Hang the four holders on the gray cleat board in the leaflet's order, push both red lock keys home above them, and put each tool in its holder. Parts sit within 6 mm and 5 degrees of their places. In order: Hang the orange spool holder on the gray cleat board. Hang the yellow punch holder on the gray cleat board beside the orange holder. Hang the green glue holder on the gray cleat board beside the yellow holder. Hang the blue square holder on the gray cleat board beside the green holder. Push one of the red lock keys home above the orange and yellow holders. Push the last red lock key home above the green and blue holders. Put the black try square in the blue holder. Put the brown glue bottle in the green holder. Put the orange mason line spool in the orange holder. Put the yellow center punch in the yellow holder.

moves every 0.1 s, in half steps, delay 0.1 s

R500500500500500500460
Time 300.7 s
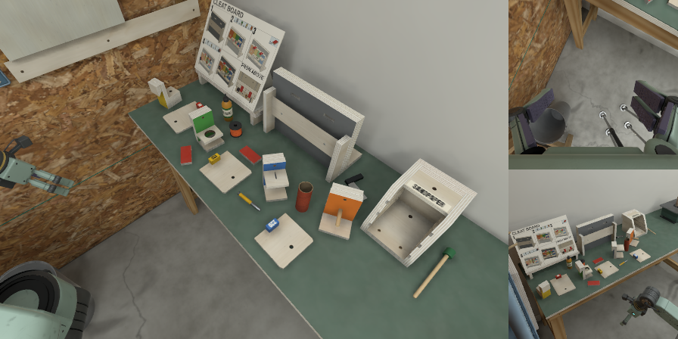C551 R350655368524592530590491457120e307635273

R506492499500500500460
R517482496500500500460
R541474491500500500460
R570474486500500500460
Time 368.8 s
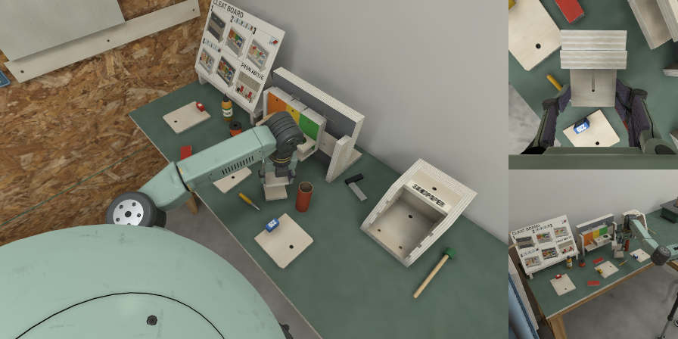C551 R510665379497598520599500513069e435622321

R500476500
R500484500
hold
hold
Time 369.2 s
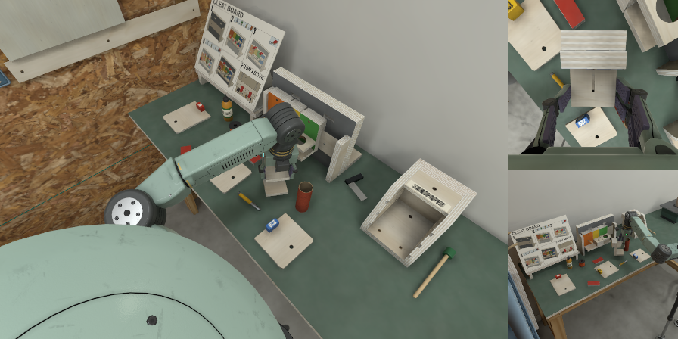C551 R510660379497598520599500514069e436619321

hold
R500486500500504500500
R502468500500510500500
R504444500500516500500
R506428501500524502500
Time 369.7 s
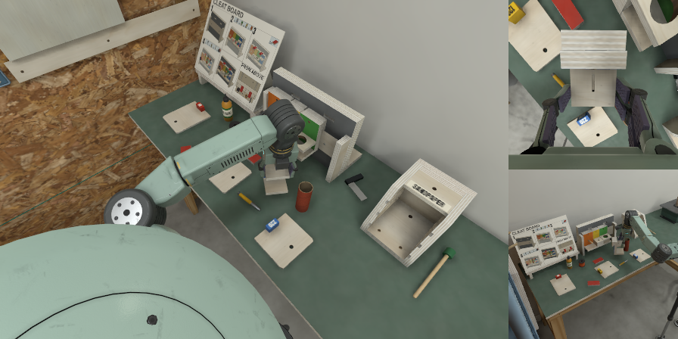C551 R510657379498598520599500510069e436618321

R514416502500532502500
R524410505500540502500
R535420508500548502500
R545436512500554502500
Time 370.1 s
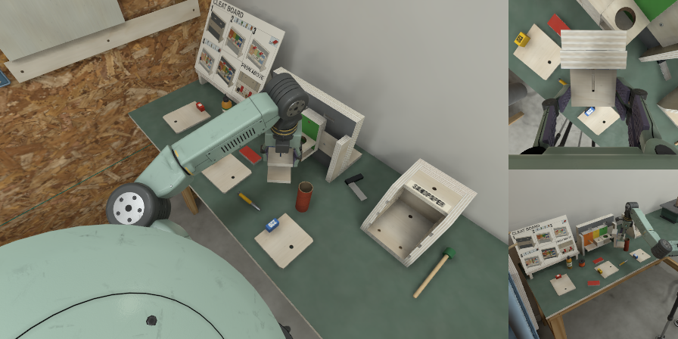C551 R513641379501598520599501488069e441612322

R552460516500556502500
R554480519500556502500
R552498522500550500500
R546508522500546498500
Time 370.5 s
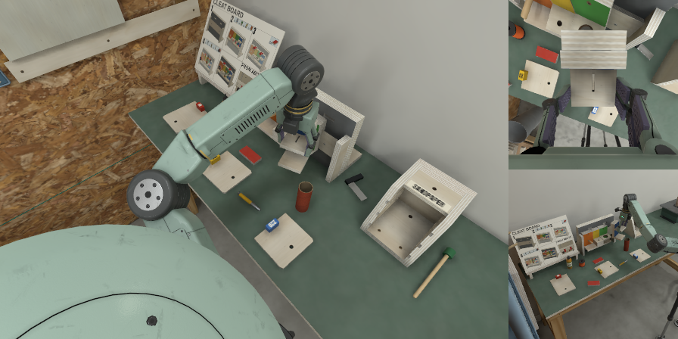C551 R523631382507598517587502451069e450610328

R536512519500538498500
R526512517500530498500
R519508512500520498500
R513506510500512498500
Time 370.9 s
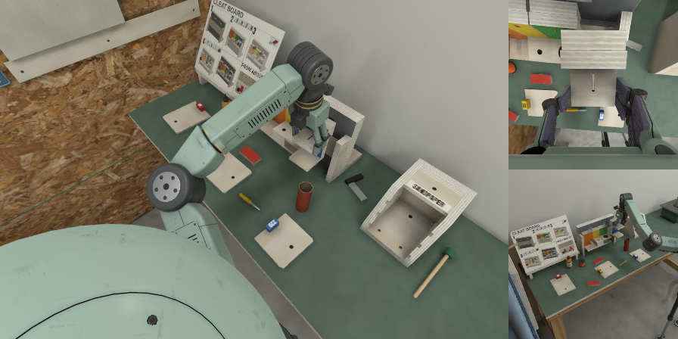C551 R531633386512598513569501428069e456614334

hold
hold
hold
hold
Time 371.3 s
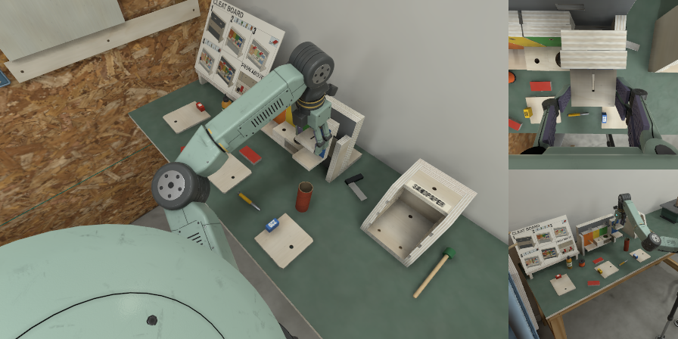C551 R533634387514598512566500424069e458615335

R500498500500502500500
hold
hold
R507508507
R516516514
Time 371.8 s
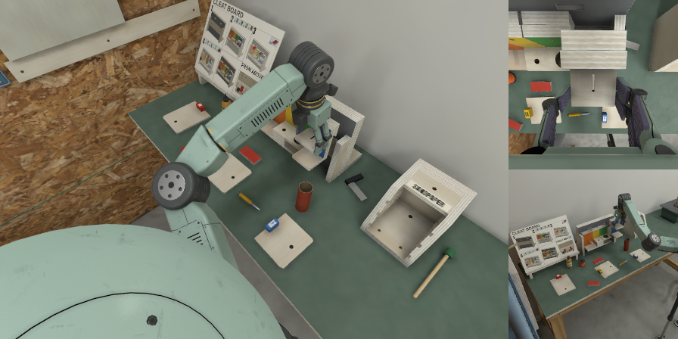C551 R533634387514598512565500424069e458615335

R524526519
R525528523
R525530523502500498500
R524530521
